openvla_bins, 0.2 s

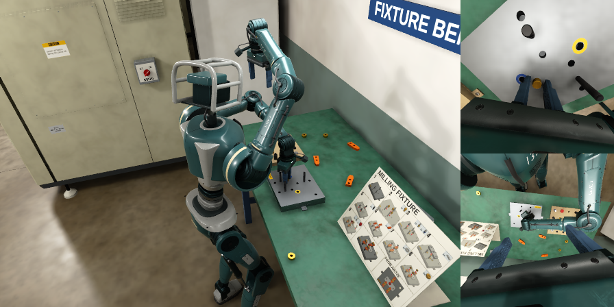R 125 -303 1331, 11 81 57, -50 -45 74, 110. L 279 122 1588, 11 81 57, -55 53 -64, 27. Base. Camera 1085, -11 -81 -57

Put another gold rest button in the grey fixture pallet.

128 128 128 128 128 128 255 126 108 113 128 128 128 62 128 128 128
